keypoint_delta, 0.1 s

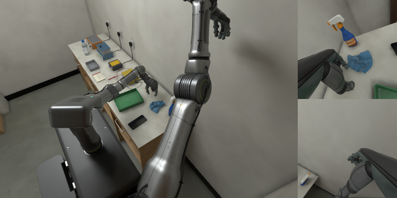R 258 410 731, 0 100 0, 83 0 56, 114, tips 18 -13 147, 25 124 148, 5 125 149, -15 125 145, -33 123 122. L -7 1107 1053, -1 100 0, -92 -1 40, 28, tips 18 -24 148, 18 -87 149, 8 -52 88, -12 -48 79, -25 -46 71. Camera 2038, -2 74 67, 100 3 0

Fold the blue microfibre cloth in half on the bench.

R500500500t500500500 L515506492503501488500500510t499500500i500500500m500500500r500500499l500500500
